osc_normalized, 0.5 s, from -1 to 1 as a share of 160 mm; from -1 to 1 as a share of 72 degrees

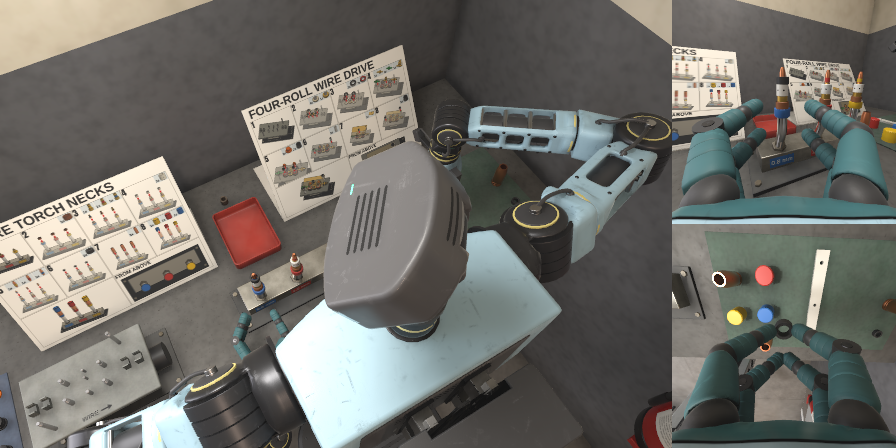R 350 -306 163, 0 0 -100, 4 -100 0, 14, tips 18 -15 130, 19 15 131, -19 5 131, -19 -6 131. L 290 150 120, 90 -38 22, -39 -92 0, 42, tips 19 29 131, 19 -30 132, -19 -29 131, -19 29 131. Base. Camera -88 165 1079, 45 -23 -86, -49 -87 -2

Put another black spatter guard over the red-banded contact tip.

[-0.028, 0.636, 0.214, 0.000, 0.000, 0.000, 1.00, 0.000, 0.000, 0.000, 0.000, 0.000, 0.000, 0.000, 0.000, 0.000, 0.000, 0.000, 0.000, 0.000, 0.000, 0.000, 0.000, 0.000, 0.000, 0.25, 0.000, 0.000, 0.000, 0.000, 0.000, 0.000, 0.000, 0.000, 0.000, 0.000, 0.000, 0.000, 0.000, 0.000, 0.000]
